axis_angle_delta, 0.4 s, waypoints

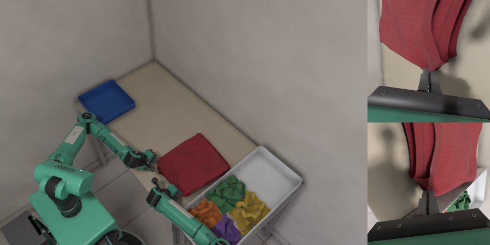R 503 -126 71, 67 -5 -74, 74 -5 67, 3. L 549 107 71, 67 -5 -74, -74 5 -67, 3. Base. Camera 52 -632 1543, 42 44 -79, 72 -69 0

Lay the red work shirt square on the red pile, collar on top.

right position: 0.0 0.0 0.1; rotation: 0.43 0.90 -0.06 0.3; gripper: 1.4
left position: 0.0 0.0 0.0; rotation: -0.35 0.93 0.14 0.3; gripper: 1.4
base: 0.0 0.0 0.0
